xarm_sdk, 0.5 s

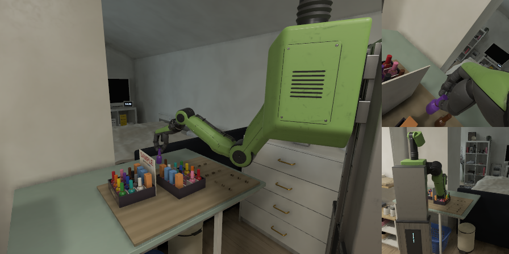R 633 -191 988, 18 0 -98, 98 -12 18, 6, tips 15 37 124, 24 58 125, 6 57 125, -10 41 57. Base. Camera 41 558 1310, 48 -85 -22, -87 -49 0
arm.set_servo_cartesian([632.8, -191.4, 988.3, 169.5, -1.5, 83.3])
arm.set_gripper_position(51)
arm.move_thumb(15.0, 36.8, 123.6)
arm.move_index(24.0, 58.0, 125.4)
arm.move_middle(6.2, 57.1, 124.7)
arm.move_ring(-9.8, 41.4, 56.8)
base.move(0.0, 0.0, 0.0)

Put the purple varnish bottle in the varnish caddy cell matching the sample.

arm.set_servo_cartesian([518.8, -193.0, 1008.5, 171.6, -0.7, 82.0])
arm.set_gripper_position(0)
arm.move_thumb(16.1, 45.9, 120.6)
arm.move_index(22.6, 53.1, 123.3)
arm.move_middle(6.4, 54.0, 122.7)
arm.move_ring(-9.9, 42.8, 55.4)
